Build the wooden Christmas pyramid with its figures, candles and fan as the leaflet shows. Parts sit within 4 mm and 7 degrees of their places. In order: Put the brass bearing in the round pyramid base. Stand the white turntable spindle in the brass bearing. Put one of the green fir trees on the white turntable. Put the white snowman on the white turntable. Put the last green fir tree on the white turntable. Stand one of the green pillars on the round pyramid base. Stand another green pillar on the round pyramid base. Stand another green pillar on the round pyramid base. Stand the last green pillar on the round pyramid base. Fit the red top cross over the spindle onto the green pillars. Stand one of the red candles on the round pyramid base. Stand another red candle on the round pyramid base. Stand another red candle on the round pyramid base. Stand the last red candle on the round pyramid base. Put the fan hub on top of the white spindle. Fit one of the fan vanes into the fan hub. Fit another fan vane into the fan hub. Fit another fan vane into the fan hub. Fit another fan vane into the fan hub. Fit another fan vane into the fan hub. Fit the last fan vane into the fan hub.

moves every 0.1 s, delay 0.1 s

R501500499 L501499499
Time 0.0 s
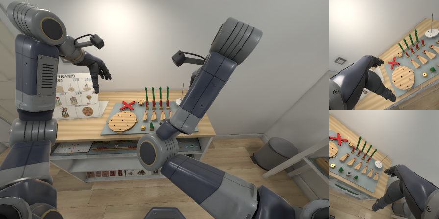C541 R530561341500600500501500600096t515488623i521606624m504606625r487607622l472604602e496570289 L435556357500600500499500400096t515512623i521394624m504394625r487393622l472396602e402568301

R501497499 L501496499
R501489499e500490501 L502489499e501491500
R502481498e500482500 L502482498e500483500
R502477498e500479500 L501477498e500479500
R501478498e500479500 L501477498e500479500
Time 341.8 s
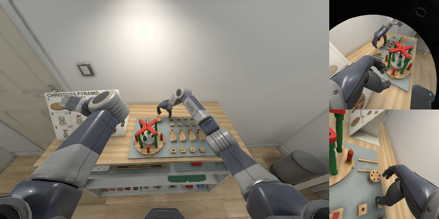C542 R499636388500600500415500552065t515507624i524587625m506587625r490540566l479539560e555595307 L436616346544579457430500429028t515475625i524431625m507432626r490460566l478461560e456557316

hold
hold
R498497497
R494496497e498495503
R489496495500499500500
R486497494
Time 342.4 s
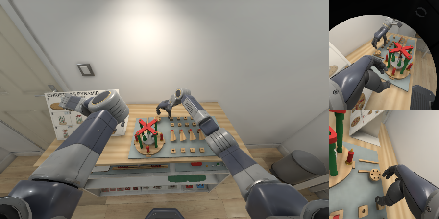C542 R498636388500600500415500552065t515507624i524587625m506587625r490540566l479539560e555595308 L437616346544579457430500429028t515475625i524431625m507432626r490460566l478461560e456557316

R484499494500498500500
R483501495500497500500
R485505496
R488508497501499500500
R493509498
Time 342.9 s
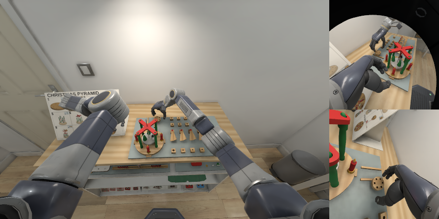C542 R489637386501600500413501549065t515507624i524587625m506587625r490540566l479539560e550594308 L437616346544579457430500429028t515475625i524431625m507432626r490460566l478461560e456557316

R496508498
R498504498
hold
R501499499
hold
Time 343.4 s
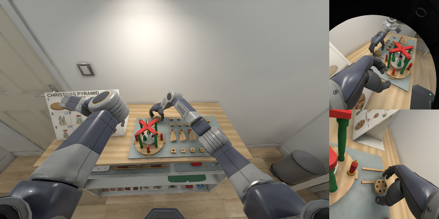C542 R487640386501600500413501549065t515507624i524587625m506587625r490540566l479539560e548594308 L437616346544579457430500429028t515475625i524431625m507432626r490460566l478461560e456557316

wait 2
R501499498
R500500497
R500503497t500504500i500497500m500499500
R500504498t501509500i500495500m500496500r500500498l500500498
R500504498500500501500t500503500i500498500m500499500r501500500l500499500
R501504498t500499500m500499500r500500501
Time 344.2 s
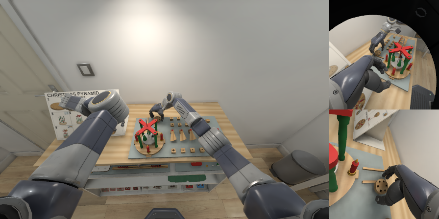C542 R486641386501600500413501549060t515510624i524584625m506586625r490540565l479539559e548595307 L437616346544579457430500429028t515475625i524431625m507432626r490460566l478461560e456557316

R501503498l500500501
hold
R501499498
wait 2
Rt500501500i500499500
Rt500508500i500496500m500496500r500500499l500500499
Rt500503500r501500500l501500500
